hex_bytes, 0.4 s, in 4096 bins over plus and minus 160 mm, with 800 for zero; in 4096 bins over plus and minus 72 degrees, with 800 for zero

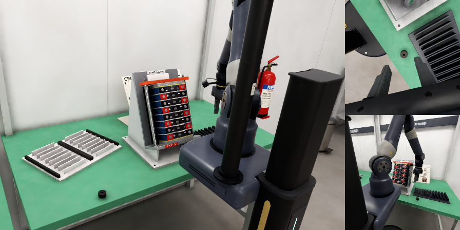R 264 502 1228, 1 100 -8, -37 7 93, 46. Base. Camera 704, 3 40 92, 100 -8 0

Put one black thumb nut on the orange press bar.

694791BE97C27F585795E800800800
